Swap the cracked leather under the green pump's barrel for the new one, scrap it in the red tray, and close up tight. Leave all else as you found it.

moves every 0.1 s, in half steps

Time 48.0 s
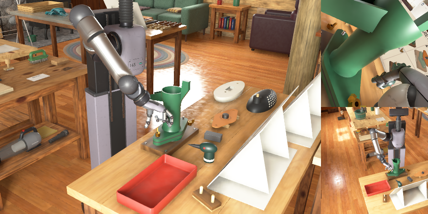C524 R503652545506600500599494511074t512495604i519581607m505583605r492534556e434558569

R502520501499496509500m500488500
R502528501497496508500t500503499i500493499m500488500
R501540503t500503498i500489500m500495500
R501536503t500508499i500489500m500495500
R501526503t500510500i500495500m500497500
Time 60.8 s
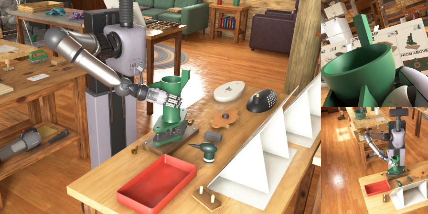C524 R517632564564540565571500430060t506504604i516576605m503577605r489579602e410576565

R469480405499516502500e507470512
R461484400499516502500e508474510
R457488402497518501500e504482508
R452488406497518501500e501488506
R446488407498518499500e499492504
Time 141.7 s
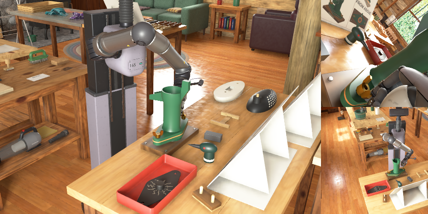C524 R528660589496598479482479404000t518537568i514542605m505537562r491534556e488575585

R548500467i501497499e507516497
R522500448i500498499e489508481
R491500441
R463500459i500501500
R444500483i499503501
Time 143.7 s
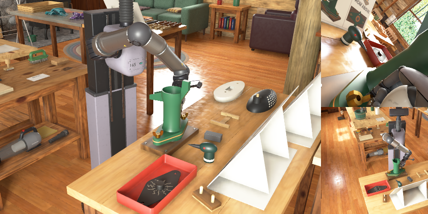C524 R524660583497598480482479404000t518537568i514544606m505537562r491534556e484574581

R531500551i500499500
R552500527e530520524
R559500498e520522513
R550500468
R530500443i500497499
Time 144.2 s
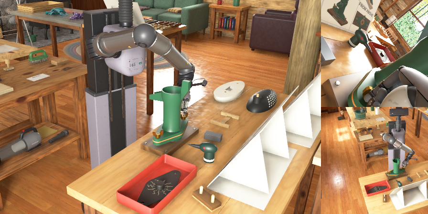C524 R532660587496598480482479404000t518537568i514540605m505537562r491534556e489577585

R495500442
R464498453
R446498481e470488473
R443500510i499503501
R460500539i499504501
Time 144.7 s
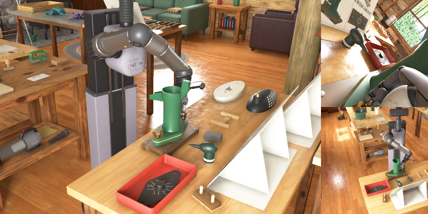C524 R528661580496598479483479404000t518537568i515538604m505537562r491534556e484575580

R484500557
R516498556
R542498542i501495499
R555500515i501496499
R557500482i501496499e517518511
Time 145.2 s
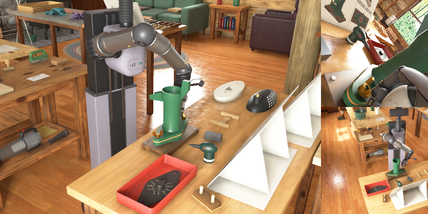C524 R528661589496598480482479404000t518537568i514542605m505537562r491534556e489576585

R540500457i500499499e498512492
R512500441i500498499e482504476
R480500446e472494470
R452500464
R447498494
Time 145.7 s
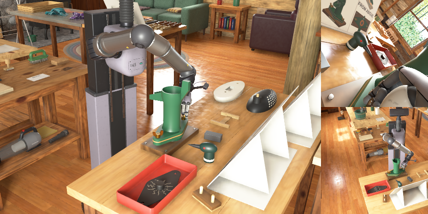C524 R530661580496598479483479404000t518537568i515536603m505537562r491534556e486576581

R455500525
R471500541
R490500541i500501500
R502498533
R510498525
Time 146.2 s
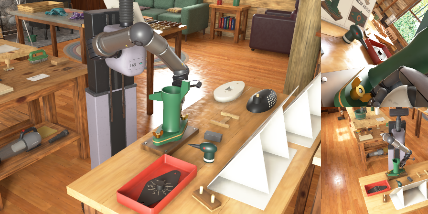C524 R525661585496598479482479404000t518537568i514543605m505537562r491534556e486575582

R513498520i500496499e512510508
R515498517i501495498
R514498512i501493498
Ri501492497
Ri501491497
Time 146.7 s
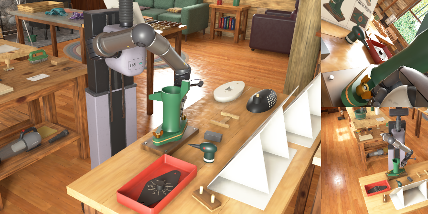C524 R527661588496598480482479404000t518537568i514544605m505537562r491534556e488576583

hold
Ri502490496
Ri502490496
Ri502489496
Ri502488495
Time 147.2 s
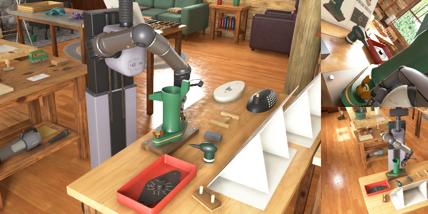C524 R527661588496598480482479404000t518537568i515541605m505537562r491534556e488576583

R502498504
R493498500
R486486496i501491495
R487456494i501493496
R490424501497496501500e467452495
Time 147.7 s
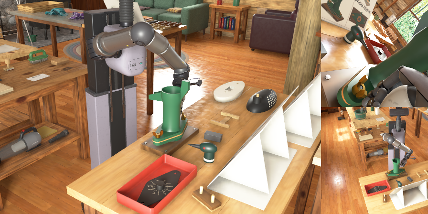C524 R525659587496598480483479404000t518537568i516530599m505537562r491534556e486574583

R493406529492486502500i499505503e475442512
R493400558486476503500i499506504e485434538
R493400577483470501500i499506503e490420566
R492406585480470501500i499503501e492418581
R491418587476472501500i499504501e496422600
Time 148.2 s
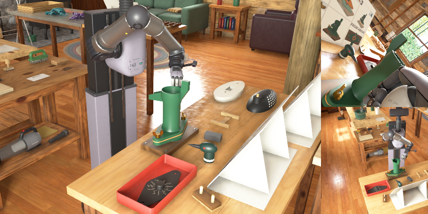C524 R524638598500596470498470405000t518536568i515536603m505537562r491534556e482559591

R493438579474476500500i499505502e503442598
R496462553481484500500
R498484525490492501500i500501501
Ri500501500
hold
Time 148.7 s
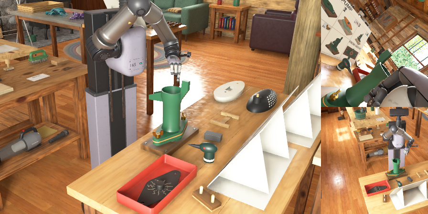C524 R523630608504591459509459409000t518537568i515540604m505537562r491534556e482551604

Ri500501500
hold
Rt500501503i499504501m500500501
Rt499497519i499518504m500501513r500499506
Rt497480534i501535503m499512531r499504527
Rt495459532i502537500m498538539r498530545
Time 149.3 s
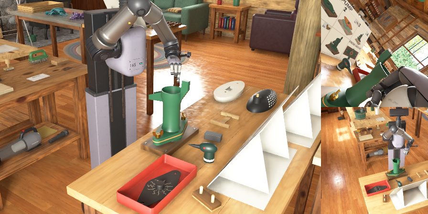C524 R523630608504591459509459409001t517534585i514558608m505537576r492532564e482551604

Rt496456518i504531496m499550529r495554539
Rt498471504i503519496m500537512r498551520
Rt499486498m500520501r501528502
Rt500494499m500509500r502512498
hold
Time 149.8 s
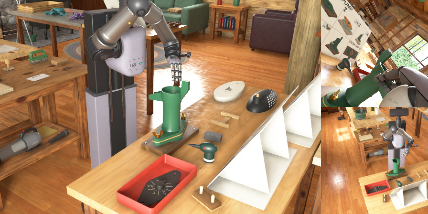C524 R523630608504591459509459409080t513491603i518588605m503587605r489586603e482551604

hold
hold
hold
hold
hold
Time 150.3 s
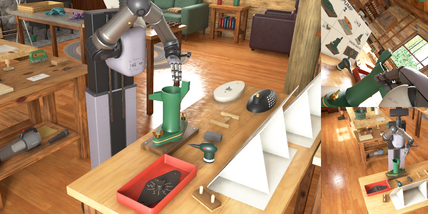C524 R523630608504591459509459409080t513489603i518589604m503590606r489590603e482551604

hold
hold
hold
hold
hold
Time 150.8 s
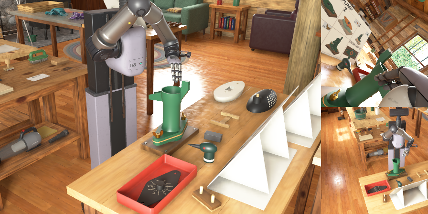C524 R523630608504591459509459409080t513489603i518589604m503590606r489590603e482551604

done
